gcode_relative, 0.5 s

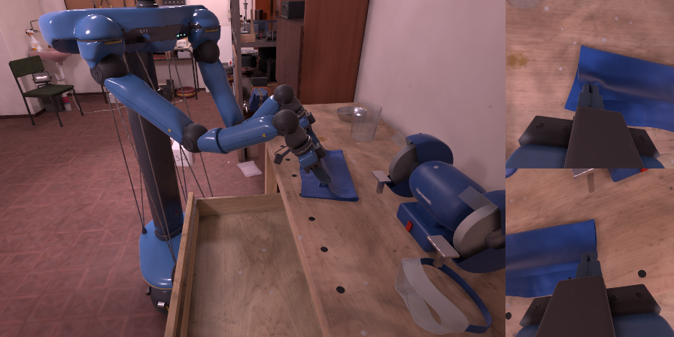R 765 46 226, 46 34 -82, 58 -82 -1, 3. L 609 264 225, 47 32 -82, 57 -82 1, 4. Camera 1094 -683 718, -56 66 -50, 77 64 -2

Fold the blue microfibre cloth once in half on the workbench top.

T1 G91 G1 X-18.9 Y-4.5 Z-11.7 A0.1 B0.0 C-1.7 S0.0
T2 G91 G1 X-12.3 Y0.3 Z-11.6 A0.0 B0.1 C-1.8 S0.0
